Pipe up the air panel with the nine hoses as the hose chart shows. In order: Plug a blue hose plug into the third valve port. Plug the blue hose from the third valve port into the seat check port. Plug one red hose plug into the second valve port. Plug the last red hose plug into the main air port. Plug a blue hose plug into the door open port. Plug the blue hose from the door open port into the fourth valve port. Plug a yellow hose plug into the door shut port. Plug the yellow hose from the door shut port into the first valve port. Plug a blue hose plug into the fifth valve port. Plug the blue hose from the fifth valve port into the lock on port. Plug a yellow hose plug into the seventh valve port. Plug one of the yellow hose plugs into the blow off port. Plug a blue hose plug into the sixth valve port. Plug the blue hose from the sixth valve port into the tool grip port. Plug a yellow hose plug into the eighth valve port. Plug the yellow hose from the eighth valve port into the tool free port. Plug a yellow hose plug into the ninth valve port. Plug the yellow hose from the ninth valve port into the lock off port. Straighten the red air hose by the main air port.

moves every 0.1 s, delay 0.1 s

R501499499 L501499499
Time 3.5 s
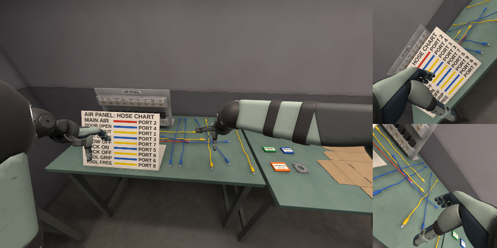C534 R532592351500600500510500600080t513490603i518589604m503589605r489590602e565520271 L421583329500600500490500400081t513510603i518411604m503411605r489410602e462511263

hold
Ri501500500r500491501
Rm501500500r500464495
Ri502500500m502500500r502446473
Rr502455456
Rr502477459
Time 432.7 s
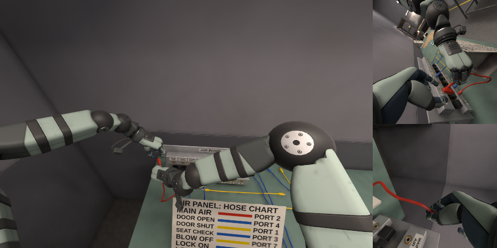C534 R475623330500574567401491510000t513535605i520542605m505539606r492535550e551539288 L470605339506600508400505503017t513482604i513440605m505463563r492466556e405541280

L500511498
L501510498
L501508498
L501505498
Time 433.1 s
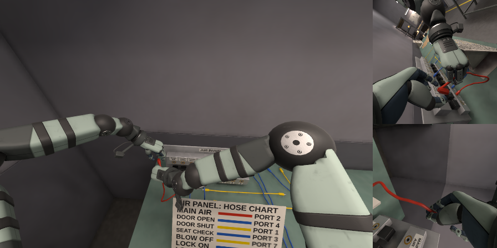C534 R475623330500574567401491510000t513535605i520542605m505539606r492535550e552539288 L470610338506600507400505503017t513482604i513440605m505463563r492466556e405542281

L501503498
hold
hold
hold
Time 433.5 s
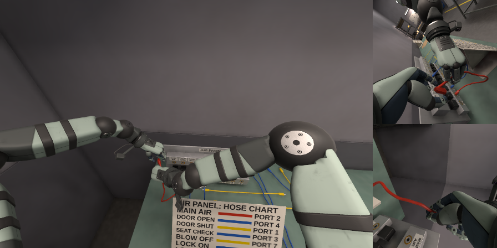C534 R475623330500574567401491510000t513535605i520542605m505539606r492535550e552539288 L470612338505600507400505503017t513482604i513440605m505463563r492466556e405543282

hold
Lt500497500i500503500
Lt500495500i500504500
Li500504500
L501499499t500496500i500504500
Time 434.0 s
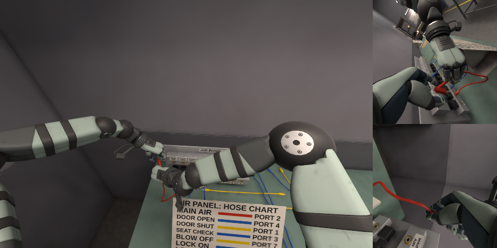C534 R475623330500574567401491510000t513535605i520542605m505539606r492535550e552539288 L470611338506600507400505503014t513480604i513442605m505463563r492466556e405543282

Lt500496500i500504500
Li500504500
Lt500496500i500505500
Lt500496500i501505500
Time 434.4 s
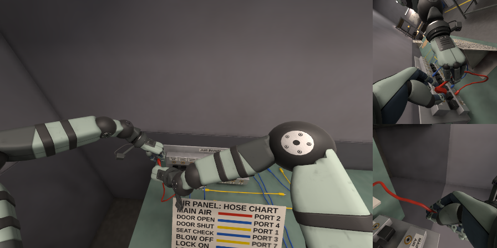C534 R475623330500574567401491510000t513535605i520542605m505539606r492535550e552539288 L470611338506600507400505503007t513475604i513447605m505463563r492466556e405543282

Lt500496500i501505500
Lt500499499i500502499
Lt500494498i500506498m500500498r500500498
Lt501488496i502512496m500500497
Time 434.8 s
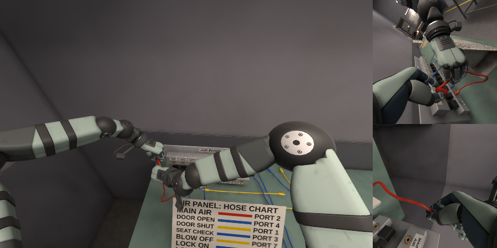C534 R475623330500574567401491510000t513535605i520542605m505539606r492535550e552539288 L470611338506600507400505503004t513473605i513450606m505463563r492466556e405543282

Lt501488497r500500497
Lm500500497
Lm500500497r500500498
Lr500500498
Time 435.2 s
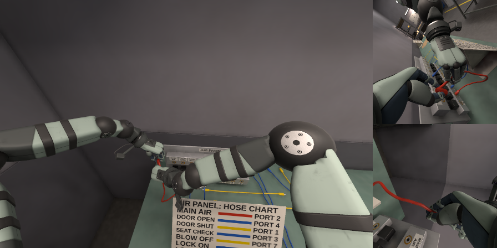C534 R475623330500574567401491510000t513535605i520542605m505539606r492535550e552539288 L470611338506600507400505503003t513472604i514451606m506463559r492466553e405543282

Lm500500497r500500498
hold
Lm500500497r500500498
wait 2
L501499500m500499498r500499498
L501499501
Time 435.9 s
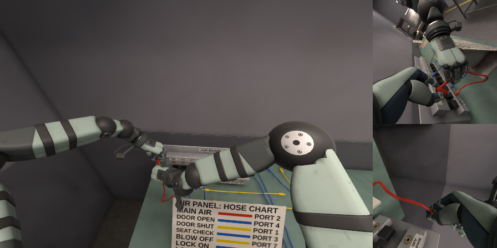C534 R475623330500574567401491510000t513535605i520542605m505539606r492535550e552539288 L470611338506600507400505503003t513472604i514451606m506463554r492466550e405543282

L502499502
L502498502
L501497502r500499499
L501497501
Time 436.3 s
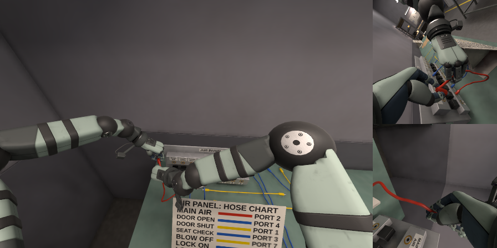C534 R475623330500574567401491510000t513535605i520542605m505539606r492535550e552539288 L471611339505600507400505503003t513472604i514451606m506462553r492465548e406543283

L501497501
L501497501
L501496501
L502496501
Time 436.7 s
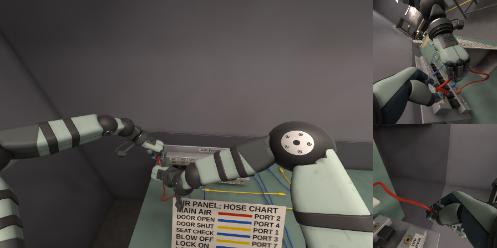C534 R475623330500574567401491510000t513535605i520542605m505539606r492535550e552539288 L471611340505600507400505503003t513472604i514451606m506462553r492464547e406542283

hold
hold
hold
Rt500504498i499500499m500498498
Rt500494500i501508501m501509500r500499502
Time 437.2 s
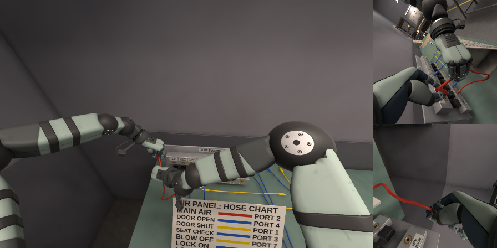C534 R475623330500574567401491510000t513535605i520542605m505539606r492535550e552539288 L471610341506600507400505503003t513472604i514451606m506462553r492464547e407542283

Rt500484500i501517501m501522502r500499505
Rt499480500i500519500m501522500
Ri499515499m500517499r500500504
Rr500500502
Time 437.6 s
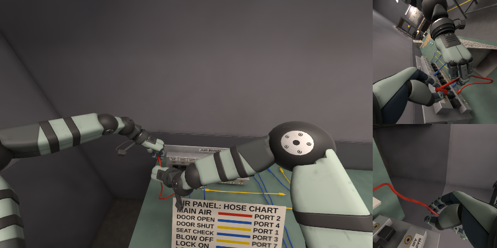C534 R475623330500574567401491510019t513524605i521555606m506556607r492534553e552539288 L471610341506600507400505503003t513472604i514451606m506462553r492464547e407542283

hold
hold
hold
hold
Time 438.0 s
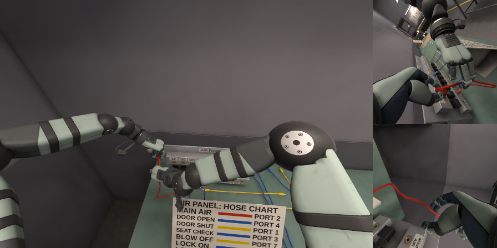C534 R475623330500574567401491510036t512515604i520563605m506564605r492534555e552539288 L471610341506600507400505503003t513472604i514451606m506462553r492464547e407542283

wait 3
R502496495
R502492491
R503487486
R504484483e505489493
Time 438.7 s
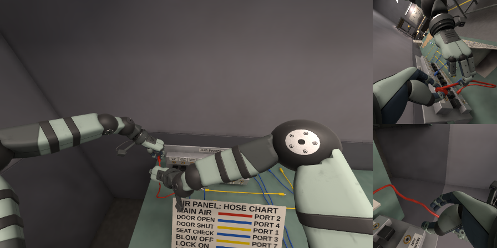C534 R476621327500574567401491510036t512515604i520563605m506564605r492534555e552538287 L471610341506600507400505503003t513472604i514451606m506462553r492464547e407542283

R507483484499501500500
R511482487498502501500
R516483493497504502500 L501499499
R521484498495507503500
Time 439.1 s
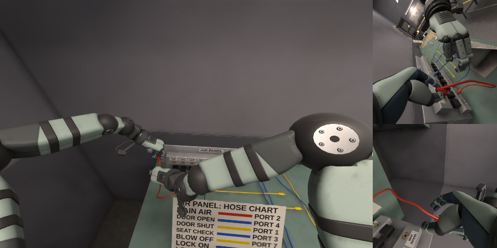C534 R479614322500575566401490512036t512515604i520563605m506564605r492534555e555532283 L471610341506600507400505503003t513472604i514451606m506462553r492464547e407542283

R526485501493508504500
R530486501493508504500
R533488502494507504500
R534490502494507503500
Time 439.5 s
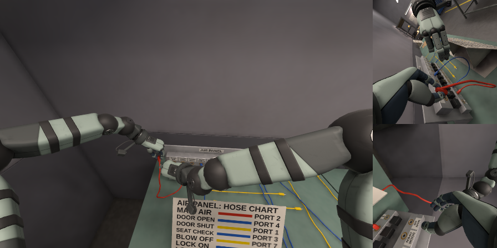C534 R490608322503581558404487524036t512515604i520563605m506564605r492534555e565528278 L471610341506600507400505503003t513472604i514451606m506462553r492464547e407542283

R534492503493508503500
R533493503493508504500e532504491
R532495503494507504500
R531498502494507503500
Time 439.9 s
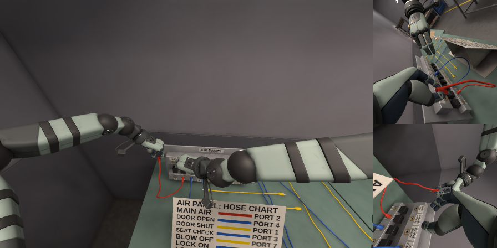C534 R505605324504587549408484537036t512515604i520563605m506564605r492534555e582528273 L471610341506600507400505503003t513472604i514451606m506462553r492464547e407542283

R531499503494507503500
R531499503494507503500
R530499503495507503500
R531500503495507503500
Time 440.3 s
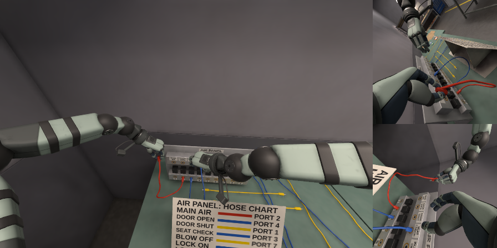C534 R516605326505591541413484546036t512515604i520563605m506564605r492534555e590529269 L470610341506600507400505503003t513472604i514451606m506462553r492464547e406542283

R531500504494507503500
R531499505494507503500
R531499505494507503500e521512489
R531499505495506503500
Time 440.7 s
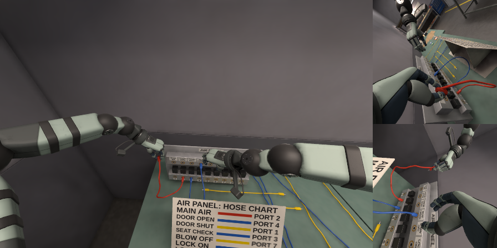C534 R529605328505594533419484556036t512515604i520563605m506564605r492534555e599533264 L470610341505600507400505503003t513472604i514451606m506462553r492464547e406542283

R528499504495506503500
R523499504496505502500
R516499502497504501500
R511499501498502501500
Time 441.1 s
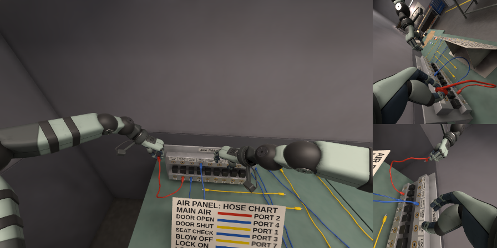C534 R540605330503597526424486563036t512515604i520563605m506564605r492534555e607537259 L470610341505600507400505503003t513472604i514451606m506462553r492464547e406542283

R505499500
hold
R500500499500501500500
hold
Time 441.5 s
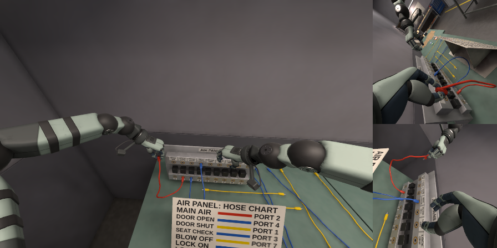C534 R542605330503597525425486564036t512515604i520563605m506564605r492534555e608537258 L470610341505600507400505503003t513472604i514451606m506462553r492464547e406542283

hold
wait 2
L501499500502499500500
L502499501503499500500
L504500502505500500500
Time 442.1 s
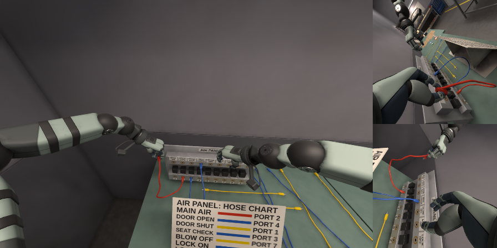C534 R542605330503597525425486565036t512515604i520563605m506564605r492534555e608537258 L471610341505600508400505502003t513472604i514451606m506462553r492464547e406542283

L506500503508500500500
L507501505510500499500
L508503506511500499500
R500499499 L508505506512500499500
